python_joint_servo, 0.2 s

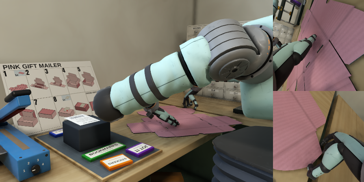R joints 62 49 -47 72 81 -86 64, 620 -284 803, -28 4 -96, 95 -13 -29, 39, tips 13 4 97, 12 75 97, 5 37 62. L joints 58 43 -57 96 98 -60 -38, 495 46 789, 27 -8 -96, 19 98 -3, 25, tips 47 -87 63, 22 -120 81, 4 -128 86. Torso joints 203. Base. Camera -206 660 1118, 81 -56 -17, -57 -82 1
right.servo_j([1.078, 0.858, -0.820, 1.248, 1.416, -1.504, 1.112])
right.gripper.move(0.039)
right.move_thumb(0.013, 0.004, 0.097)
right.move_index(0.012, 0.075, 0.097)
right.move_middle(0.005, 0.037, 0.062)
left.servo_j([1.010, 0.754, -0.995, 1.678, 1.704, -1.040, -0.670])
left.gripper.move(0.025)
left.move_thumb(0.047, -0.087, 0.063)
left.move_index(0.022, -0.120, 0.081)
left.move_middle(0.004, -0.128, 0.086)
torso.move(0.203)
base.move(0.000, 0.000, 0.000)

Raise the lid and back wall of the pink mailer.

right.servo_j([1.075, 0.852, -0.821, 1.239, 1.408, -1.494, 1.106])
right.move_thumb(0.012, 0.004, 0.097)
right.move_index(0.013, 0.075, 0.097)
right.move_middle(0.005, 0.036, 0.062)
left.servo_j([1.019, 0.749, -1.010, 1.673, 1.681, -1.051, -0.650])
left.gripper.move(0.010)
left.move_index(0.023, -0.111, 0.090)
left.move_middle(0.005, -0.126, 0.089)
